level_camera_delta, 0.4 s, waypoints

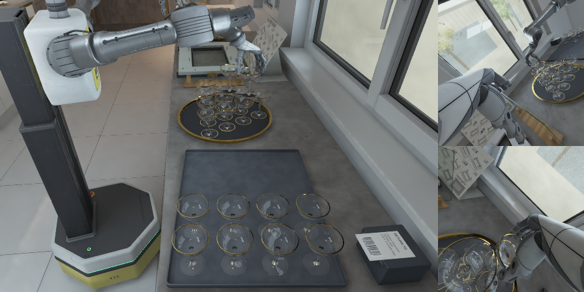R 129 488 1237, 1 100 0, 92 -1 38, 79, tips 11 3 134, 25 95 135, 7 101 135, -11 98 131. L -226 320 1595, 28 95 -13, -87 31 38, 104, tips 9 10 133, 25 -112 135, 6 -113 135, -11 -113 131. Base. Camera 704, 0 58 81, 100 0 0

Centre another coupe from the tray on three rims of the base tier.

R500500500500500500525t498487499i500517499m499511500r500515500 L500500500i500500500m500500500 B500500500
